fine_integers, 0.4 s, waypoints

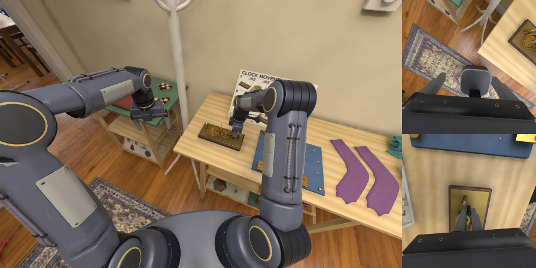R 555 -256 71, 0 0 -100, -94 33 0, 10. L 496 142 250, 0 0 -100, 0 -100 0, 110. Base. Camera 50 -9 736, 62 -7 -78, -11 -99 0
55526,-25589,7094,-18096,25631,-17,1038,49598,14223,24965,-31407,0,31,11000,0,0,0

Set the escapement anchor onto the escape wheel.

55563,-25565,7098,-18103,25645,9,2538,49587,14207,24971,-31414,0,14,11000,-9,3,-1
